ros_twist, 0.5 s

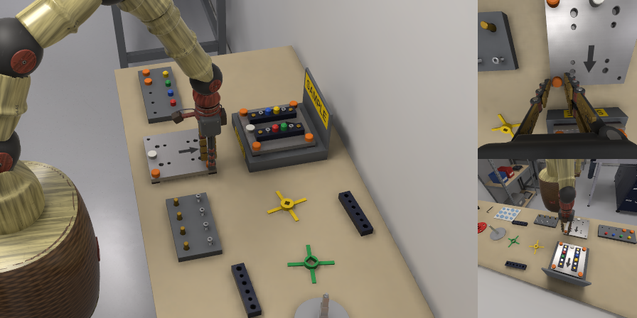R 531 227 46, 1 0 -100, 0 100 0, 31. Base. Camera 308 -1055 1298, 17 70 -69, 97 -23 0

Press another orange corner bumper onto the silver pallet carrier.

twist: {linear: {x: -0.022, y: 0.076, z: 0.073}, angular: {x: 0.00, y: 0.00, z: 0.00}}
gripper: {position: 0.036}
cmd_vel: {linear: {x: 0.000, y: 0.000}, angular: {z: 0.000}}
